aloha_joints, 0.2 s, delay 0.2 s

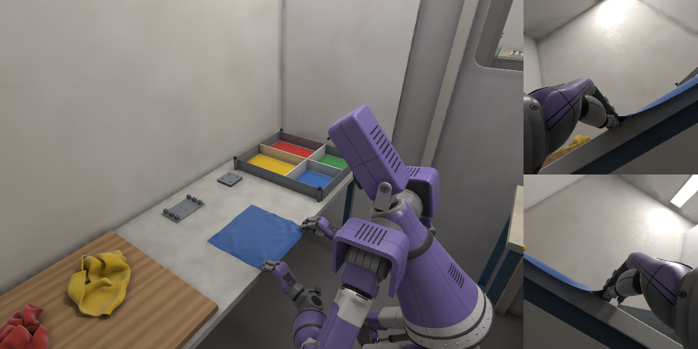R joints 18 38 -39 123 -99 -44 112, 446 -111 817, 92 14 -38, 37 6 93, 0, tips 16 42 126, 23 55 127, 4 53 126, -13 47 122. L joints 28 55 -53 124 -92 -59 118, 445 158 815, 91 -14 -38, -37 6 -93, 0, tips 15 -39 126, 21 -51 126, 4 -50 127, -13 -47 122. Torso joints 330. Base. Camera -76 853 1760, 52 -67 -52, -80 -60 -2
[0.489, 0.953, -0.919, 2.156, -1.608, -1.025, 2.065, 0.00, 0.015, -0.039, 0.126, 0.021, -0.051, 0.126, 0.004, -0.050, 0.127, -0.013, -0.047, 0.122, 0.314, 0.662, -0.684, 2.150, -1.725, -0.766, 1.951, 0.00, 0.016, 0.042, 0.126, 0.023, 0.055, 0.127, 0.004, 0.053, 0.126, -0.013, 0.047, 0.122, 0.330, 0.000, 0.000, 0.000]

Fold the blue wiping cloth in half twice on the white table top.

[0.556, 1.008, -0.832, 2.322, -1.195, -0.935, 1.785, 0.00, 0.017, -0.063, 0.117, 0.019, -0.037, 0.121, 0.005, -0.042, 0.123, -0.013, -0.047, 0.122, 0.380, 0.639, -0.596, 2.309, -1.162, -0.690, 1.450, 0.00, 0.017, 0.067, 0.116, 0.020, 0.039, 0.121, 0.005, 0.046, 0.123, -0.013, 0.047, 0.122, 0.330, 0.000, 0.000, 0.000]
